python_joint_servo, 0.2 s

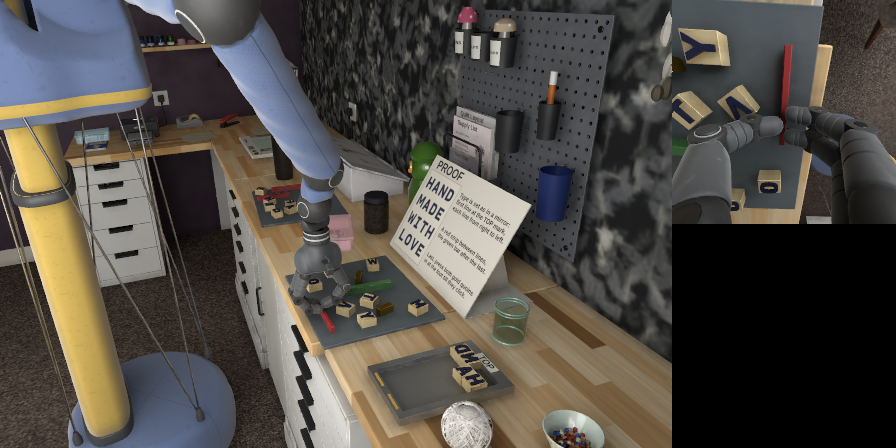R joints 60 79 -115 106 -38 -19 -62, 396 -607 766, 0 0 -100, -99 15 0, 1, tips 0 -13 159, 15 10 161, -15 10 161. Torso joints 933. Base. Camera -36 -1573 1460, 41 82 -41, 89 -46 -4
arm.servo_j([1.042, 1.382, -2.000, 1.850, -0.658, -0.330, -1.087])
arm.gripper.move(0.001)
arm.move_thumb(0.000, -0.013, 0.159)
arm.move_index(0.015, 0.010, 0.161)
arm.move_middle(-0.015, 0.010, 0.161)
torso.move(0.933)
base.move(0.000, 0.000, 0.000)

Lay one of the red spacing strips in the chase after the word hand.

arm.servo_j([1.042, 1.382, -1.999, 1.849, -0.658, -0.329, -1.088])
arm.gripper.move(0.000)
arm.move_thumb(0.000, -0.004, 0.154)
arm.move_index(0.015, 0.003, 0.157)
arm.move_middle(-0.015, 0.003, 0.157)
